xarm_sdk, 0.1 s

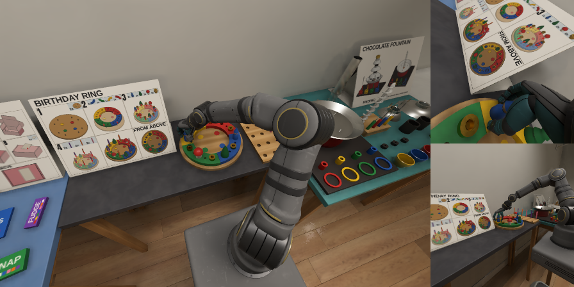R 517 93 53, 1 0 -100, 84 54 1, 38, tips 12 14 105, 18 65 105, 3 65 105. Base. Camera 12 134 617, 60 -20 -78, -32 -95 0
arm.set_servo_cartesian([516.6, 92.7, 53.3, 179.5, 0.2, 122.6])
arm.set_gripper_position(398)
arm.move_thumb(12.3, 14.4, 104.6)
arm.move_index(18.1, 64.6, 105.5)
arm.move_middle(3.1, 64.7, 105.2)
base.move(0.0, 0.0, 0.0)

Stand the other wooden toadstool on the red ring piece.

arm.set_servo_cartesian([516.5, 93.1, 69.4, 179.5, 0.2, 122.6])
arm.set_gripper_position(403)
arm.move_thumb(12.5, 14.2, 104.6)
arm.move_index(18.1, 64.7, 105.4)
arm.move_middle(3.2, 63.9, 105.1)
base.move(0.0, -0.1, 0.0)
